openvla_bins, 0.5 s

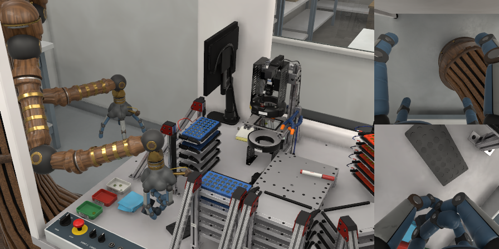R -92 311 1625, 9 91 41, -72 35 -60, 21, tips 0 2 170, -13 0 140, 1 43 187, 27 0 111. L -334 42 2255, 0 87 50, 23 48 -84, 195, tips 0 110 179, 110 0 179, 0 -110 179, -110 0 179. Camera 1950, -1 -87 -49

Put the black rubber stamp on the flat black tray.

130 113 120 116 122 112 8 128 127 129 128 128 128 128 128 128 128 128 128 128 128 128 128 128 128 255 128 128 128 128 128 128 128 128 128 128 128 128
